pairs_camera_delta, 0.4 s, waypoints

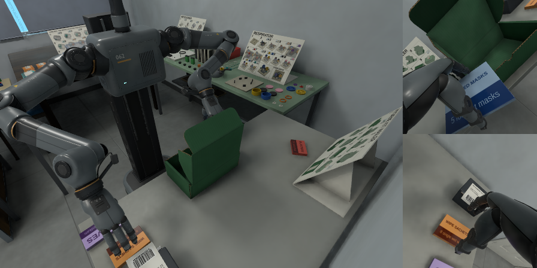R -221 263 580, 3 78 63, 67 45 -59, 84, tips 17 -4 124, 28 97 125, 6 97 125, -17 97 121. L 45 -26 918, 6 81 58, -46 -49 74, 96, tips 16 17 120, 29 -105 124, 6 -104 125, -18 -104 121. Base. Camera 1458, -4 -78 -62

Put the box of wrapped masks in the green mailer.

R: position x=+0 y=+0 z=+0 grip=+1 thumb thumb_x=-1 thumb_y=+0 thumb_z=+0 index index_x=+0 index_y=+0 index_z=+0 middle middle_x=+0 middle_y=+0 middle_z=+0 ring ring_x=+0 ring_y=+0 ring_z=+0 | L: position x=-57 y=+55 z=-62 rotation rx=-0.3 ry=-6.9 rz=-5.5 grip=-7 thumb thumb_x=+0 thumb_y=-11 thumb_z=+3 index index_x=-1 index_y=+9 index_z=+3 middle middle_x=+0 middle_y=+7 middle_z=+1 ring ring_x=+0 ring_y=+4 ring_z=+1 | base forward=+0 left=+0 turn_left=+0.0
